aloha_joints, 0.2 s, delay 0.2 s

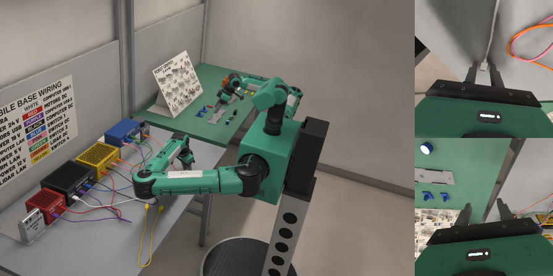R joints 117 93 -103 124 92 -79 12, 469 -450 174, 38 14 -91, -34 94 0, 60. L joints 81 26 -91 114 90 -74 -30, 442 -15 21, -14 -26 -96, 89 -45 0, 30. Torso joints 545. Base. Camera -148 1388 1178, 28 -80 -53, -92 -39 9
[1.422, 0.460, -1.582, 1.991, 1.567, -1.296, -0.529, 0.27, 2.051, 1.625, -1.791, 2.164, 1.608, -1.386, 0.203, 0.55, 0.545, 0.000, 0.000, 0.000]

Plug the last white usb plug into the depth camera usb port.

[1.412, 0.455, -1.589, 1.989, 1.552, -1.287, -0.526, 0.27, 2.051, 1.625, -1.791, 2.164, 1.608, -1.386, 0.203, 0.55, 0.545, 0.000, 0.000, 0.000]
